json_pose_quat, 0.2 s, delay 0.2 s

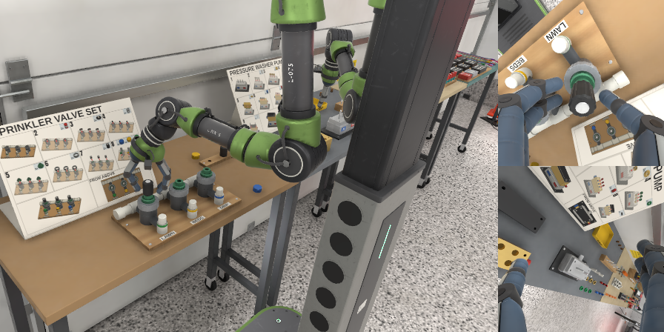R 388 -486 261, 53 -46 -71, 53 -47 71, 126, tips 0 -75 146, 12 74 147, -12 74 147. L 378 321 130, -1 -1 -100, 64 77 -1, 43, tips 0 31 145, 12 -30 146, -12 -30 147. Camera -433 893 792, 55 -67 -50, -73 -67 11
{"right": {"position": [0.388, -0.486, 0.261], "rotation": [0.347, 0.841, 0.383, 0.159], "gripper": 0.126, "thumb": [0.000, -0.075, 0.146], "index": [0.012, 0.074, 0.147], "middle": [-0.012, 0.074, 0.147]}, "left": {"position": [0.378, 0.321, 0.130], "rotation": [0.002, -0.342, -0.940, 0.006], "gripper": 0.043, "thumb": [0.000, 0.031, 0.145], "index": [0.012, -0.030, 0.146], "middle": [-0.012, -0.030, 0.147]}}

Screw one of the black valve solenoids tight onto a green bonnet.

{"left": {"position": [0.380, 0.323, 0.130], "rotation": [-0.002, 0.129, -0.992, 0.001], "thumb": [0.000, 0.030, 0.145], "middle": [-0.012, -0.029, 0.147]}}
